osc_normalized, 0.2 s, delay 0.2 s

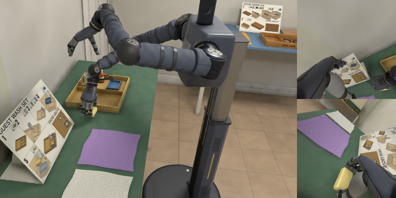R 573 -89 60, 0 -1 -100, 26 97 -1, 65, tips 16 5 125, 21 84 125, 4 85 125, -13 85 122, -28 90 109. L 588 -32 431, 0 0 -100, -100 0 0, 96, tips 15 12 123, 21 -106 124, 4 -106 125, -13 -107 122, -28 -104 102. Base. Camera 432 1194 975, -11 -83 -54, -99 9 6

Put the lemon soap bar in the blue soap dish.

[-0.107, -0.320, 0.081, 0.009, -0.001, 0.021, -0.05, 0.000, 0.000, 0.000, 0.000, 0.000, 0.000, 0.000, 0.000, 0.000, 0.000, 0.000, 0.000, 0.000, 0.000, 0.000, 0.000, 0.000, 0.000, 0.000, 0.000, 0.000, -1.00, 0.000, 0.000, 0.000, 0.000, 0.000, 0.000, 0.000, 0.000, 0.000, 0.000, 0.000, 0.000, 0.000, 0.000, 0.000, 0.000, 0.000, 0.000]
